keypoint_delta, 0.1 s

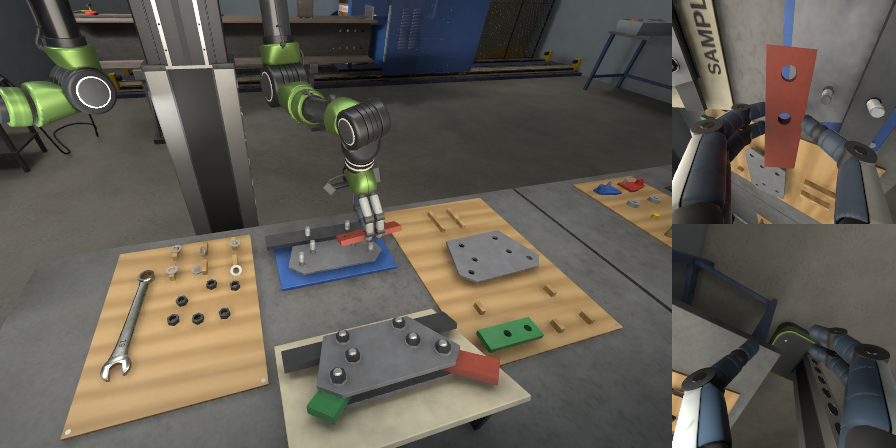R -722 430 448, 0 100 0, -78 0 62, 55, tips 0 -37 146, 12 35 146, -12 35 146. L 89 450 531, 22 91 -36, -23 41 88, 33, tips 0 25 145, 12 -25 146, -12 -24 146. Base. Camera 537, 2 63 77, 100 -4 0

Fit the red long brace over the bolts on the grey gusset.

R500500500503500497496500503t500500500i500500501m500500500 L506496496504497499482515521t500458477i500539480m500539480 B500500500
